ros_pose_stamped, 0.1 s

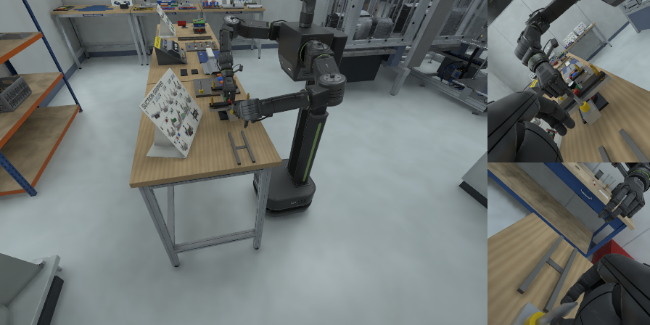R 446 113 1036, -2 1 -100, 4 100 1, 6, tips 13 26 104, 13 52 106, 5 38 59, -8 35 52, -18 34 47. L 445 355 1070, 0 -34 -94, -1 94 -34, 52, tips 13 -7 105, 20 -71 106, 6 -72 105, -9 -34 55, -18 -33 50. Base. Camera 655 1177 1595, -19 -71 -67, -97 23 2
right_pose: {position: {x: 0.4458, y: 0.1134, z: 1.0358}, orientation: {x: -0.020, y: -1.000, z: -0.004, w: 0.010}}
right_gripper: {position: 0.0065}
right_thumb: {thumb_x: 0.0131, thumb_y: 0.0259, thumb_z: 0.1043}
right_index: {index_x: 0.0131, index_y: 0.0520, index_z: 0.1056}
right_middle: {middle_x: 0.0054, middle_y: 0.0380, middle_z: 0.0590}
right_ring: {ring_x: -0.0083, ring_y: 0.0352, ring_z: 0.0522}
right_little: {little_x: -0.0182, little_y: 0.0340, little_z: 0.0473}
left_pose: {position: {x: 0.4451, y: 0.3551, z: 1.0702}, orientation: {x: 0.002, y: -0.985, z: 0.173, w: 0.003}}
left_gripper: {position: 0.0519}
left_thumb: {thumb_x: 0.0126, thumb_y: -0.0070, thumb_z: 0.1047}
left_index: {index_x: 0.0197, index_y: -0.0714, index_z: 0.1056}
left_middle: {middle_x: 0.0058, middle_y: -0.0717, middle_z: 0.1054}
left_ring: {ring_x: -0.0088, ring_y: -0.0342, ring_z: 0.0555}
left_little: {little_x: -0.0176, little_y: -0.0330, little_z: 0.0498}
base: {forward: 0.0000, left: 0.0000, turn_left: 0.000}

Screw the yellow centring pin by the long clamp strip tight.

right_pose: {position: {x: 0.4461, y: 0.1138, z: 1.0357}, orientation: {x: -0.020, y: -1.000, z: -0.004, w: 0.010}}
right_gripper: {position: 0.0061}
right_thumb: {thumb_x: 0.0049, thumb_y: 0.0270, thumb_z: 0.1042}
right_index: {index_x: 0.0208, index_y: 0.0504, index_z: 0.1056}
right_middle: {middle_x: 0.0054, middle_y: 0.0379, middle_z: 0.0581}
right_ring: {ring_x: -0.0083, ring_y: 0.0352, ring_z: 0.0518}
right_little: {little_x: -0.0181, little_y: 0.0340, little_z: 0.0474}
left_pose: {position: {x: 0.4453, y: 0.3551, z: 1.0700}, orientation: {x: 0.002, y: -0.985, z: 0.173, w: 0.003}}
left_gripper: {position: 0.0521}
left_thumb: {thumb_x: 0.0127, thumb_y: -0.0066, thumb_z: 0.1047}
left_index: {index_x: 0.0197, index_y: -0.0716, index_z: 0.1056}
left_middle: {middle_x: 0.0058, middle_y: -0.0718, middle_z: 0.1054}
left_little: {little_x: -0.0174, little_y: -0.0330, little_z: 0.0498}
base: {forward: -0.0001, left: -0.0001, turn_left: 0.000}
